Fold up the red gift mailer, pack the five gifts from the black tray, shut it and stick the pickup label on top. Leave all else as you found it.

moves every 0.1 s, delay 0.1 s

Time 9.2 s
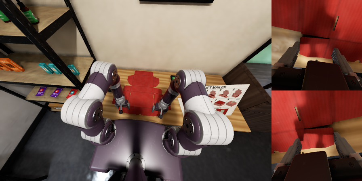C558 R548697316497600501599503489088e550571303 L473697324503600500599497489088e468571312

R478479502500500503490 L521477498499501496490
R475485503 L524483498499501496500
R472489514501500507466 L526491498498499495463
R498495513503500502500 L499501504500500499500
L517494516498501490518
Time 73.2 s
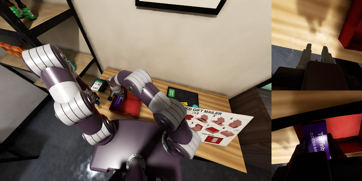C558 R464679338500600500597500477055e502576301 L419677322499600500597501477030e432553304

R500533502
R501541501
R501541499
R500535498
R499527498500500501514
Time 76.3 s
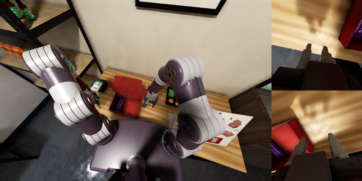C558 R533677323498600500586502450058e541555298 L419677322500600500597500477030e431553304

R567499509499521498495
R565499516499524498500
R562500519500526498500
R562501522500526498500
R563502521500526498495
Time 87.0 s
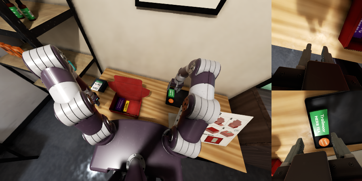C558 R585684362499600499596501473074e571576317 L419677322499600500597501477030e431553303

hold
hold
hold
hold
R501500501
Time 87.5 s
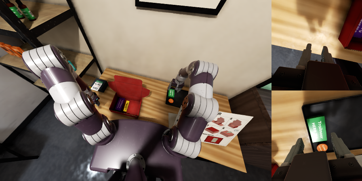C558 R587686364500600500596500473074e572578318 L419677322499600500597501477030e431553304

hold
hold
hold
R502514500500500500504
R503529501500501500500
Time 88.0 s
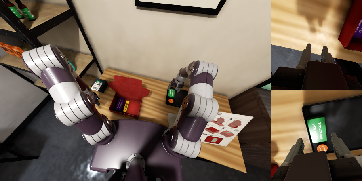C558 R588689364500600500596500473079e573580320 L419677322499600500597501477030e431553304

R503532501500501500497
R501527500
R500519499
R499511498
R499505499
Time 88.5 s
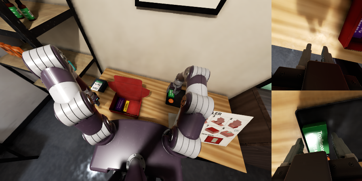C558 R588701364500600500596500472076e574589323 L419677322499600500597501477030e431553303

hold
hold
R500499499500500500472
hold
hold
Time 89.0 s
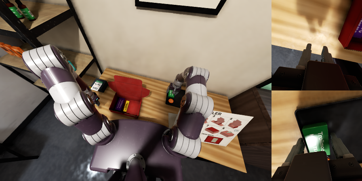C558 R588702364500600500596500472054e574591323 L419677322499600500597501477030e431553303

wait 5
R500499498
hold
hold
hold
R500471500
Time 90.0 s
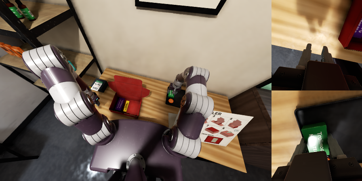C558 R588702364500600500596500472054e574590323 L419677322499600500597501477030e431553303

R498444500
R490438493
R479448483
R464468470499499500500
R452489459
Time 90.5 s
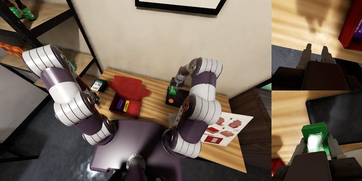C558 R582677360500600501596500473054e569571315 L419677322499600500597501477030e431553304

R447499455499499501500
R447501455499499501500
R448500457499499501500
R448499458
R446501459499499501500
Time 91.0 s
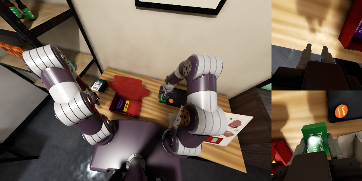C558 R554677337501600500597499474054e554559304 L419677322499600500597501477030e431553304

R443503462e465493489 Le500500499
R440502476500499502500
R438500492500498502500
R435500506
R435500516
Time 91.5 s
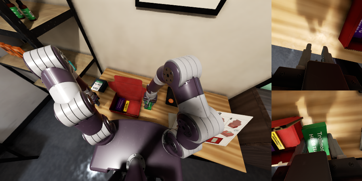C558 R523678325501600500597499476054e535557298 L419677322499600500597501477030e432554304

R435502519
R440503517
R463502510
R487500503
R499499500
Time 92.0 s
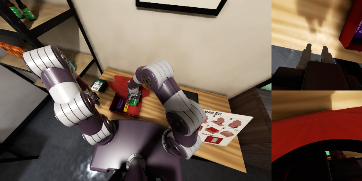C558 R496679333500600500597500477054e519564301 L420677322500600500597501477030e432553303

hold
hold
hold
R499523499
R498546499500499500500
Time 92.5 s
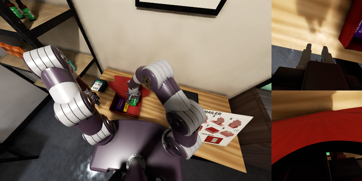C558 R495683333500600500597500477054e517567303 L419677322500600500597501477030e432554304

R499552500
R500545499501500501514
R501527498501500501507
R501508498
hold
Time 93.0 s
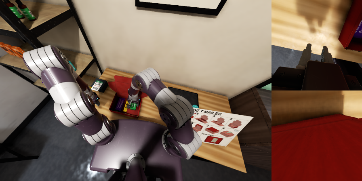C558 R495702333500600500597500478061e512581309 L419677322499600500597501477030e432554303

hold
hold
R501471500
R503444500500501500500
R514440496500503500500
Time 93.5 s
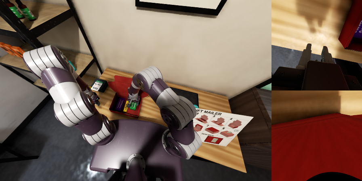C558 R495693333500600500597501477061e513577307 L419677322500600500597500477030e432554303

R527451491499504499504
R542471486499507499500
R554489482500511499500
R561498480500512500500
R565499481499513500500
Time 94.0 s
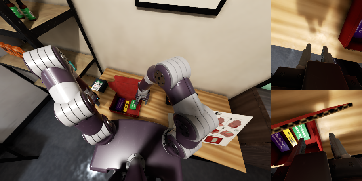C558 R515676327499600501593501465065e528558298 L419677322500600500597500477030e432554304

R568499488499516499500
R570499496500519498504
R568499507500522498500
R565499516499525499500
R562499521499526499500
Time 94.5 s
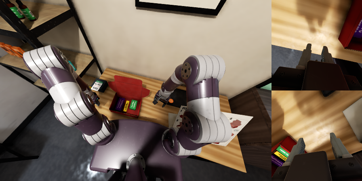C558 R553676327498600500573501431069e553555299 L419677322500600500597501477030e431554304

R562499522500527498500
R564500519500526498500
R567500515500525498505
R568499506500522498500
R567499497500519498500
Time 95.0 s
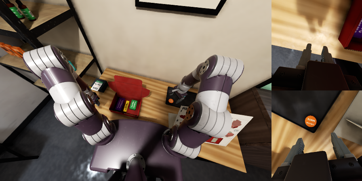C558 R588676336498600500534500406074e572560302 L419677322500600500597501477030e431554303

R565499489500517498500
R565500484500515498500
R566502482500514498500
R566506483500513499500
R560520486500508499500
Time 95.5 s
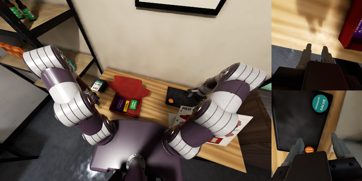C558 R623677330499600500507500400074e592567297 L419677322500600500597501477030e431554304

R551531489500504498500
R531523493
R511508497
hold
hold
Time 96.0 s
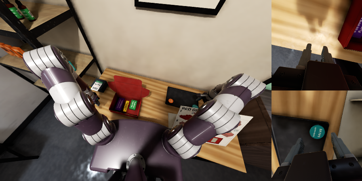C558 R636687327500600500503500400074e601577297 L419677322499600500597501477030e431554303

R499499499
hold
R499508500
R498523501
R498531501
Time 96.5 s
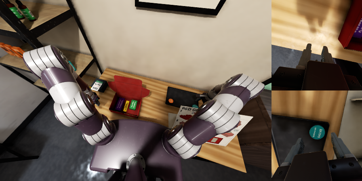C558 R636689327500600500503500400074e601578298 L419677322499600500597501477030e431554304

R498530500
R498522499
R499513498
R499506498
R499501499
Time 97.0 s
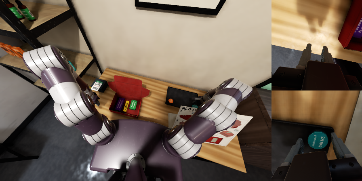C558 R636702327500600500503500400074e604588301 L419677322499600500597501477030e431554304

hold
hold
R499499499500500500471
hold
hold
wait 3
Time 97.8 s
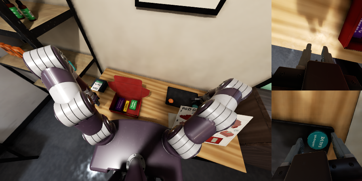C558 R635702327500600500503500400063e604588301 L419677322499600500597501477030e431554304

hold
hold
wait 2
R500472500
R497446500
R486439501500498501500
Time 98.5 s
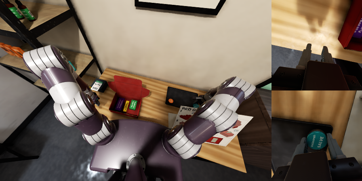C558 R635691327501600500503500400053e601579298 L419677322499600500597501477030e431554303

R473447504500495501500
R456469509500492501500
R441489513499490501500
R434497513499489501500
R433497511500488501500
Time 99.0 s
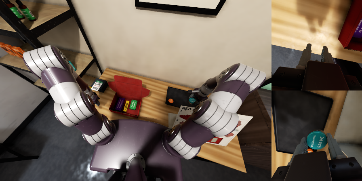C558 R614677332501600500516500401053e588566298 L419677322499600500597501477030e431554304

R434497509501487501500
R435498507500486501500
R437500501500482501500
R438502495500479502500
R438501487500476502500
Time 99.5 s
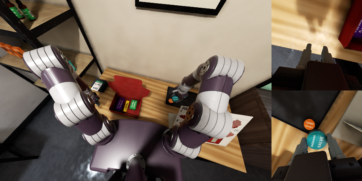C558 R576677335501600500547499412053e565559302 L419677322499600500597501477030e431554303

R438500481500474501500
R437499478500474501500
R435498479500474502500
R435500482499476502500
R436501486499479502500
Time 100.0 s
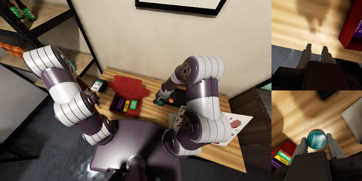C558 R546677326501600501579499439053e549556298 L419677322499600500597501477030e432554304

R435501492499484502500
R435501498500488502500
R434501504500491502500
R434500508500492502500
R434500509500493502500
